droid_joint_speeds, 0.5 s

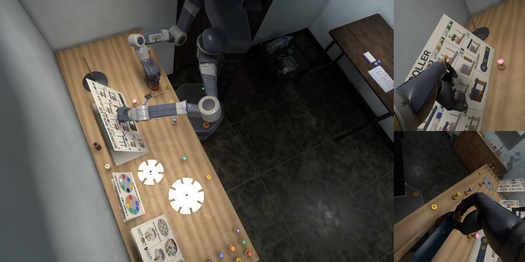R joints -42 39 6 73 35 -110 -80, 346 143 148, 0 0 -100, -65 76 0, 17, tips 15 29 124, 23 60 126, 6 62 125, -10 43 56, -22 42 51. L joints 83 89 -108 84 115 -40 -38, 481 422 174, -1 -2 -100, -91 42 0, 28, tips 16 -17 107, 16 -77 108, 7 -43 74, -10 -40 66, -21 -39 59. Torso joints 653. Base. Camera 304 948 1393, -14 -34 -93, -99 6 13

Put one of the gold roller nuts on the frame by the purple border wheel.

[0.00, -0.02, -0.01, -0.03, 0.00, 0.04, -0.03, 0.98, -0.002, 0.000, 0.000, 0.000, 0.000, 0.000, 0.000, 0.000, 0.000, 0.000, 0.000, 0.000, 0.000, 0.000, 0.000, 0.00, 0.00, 0.00, 0.00, 0.00, 0.00, 0.00, 0.70, 0.000, 0.000, 0.000, 0.000, 0.000, 0.000, 0.000, 0.000, 0.000, 0.000, 0.000, 0.000, 0.000, 0.000, 0.000, 0.000, 0.000, 0.000, 0.000]
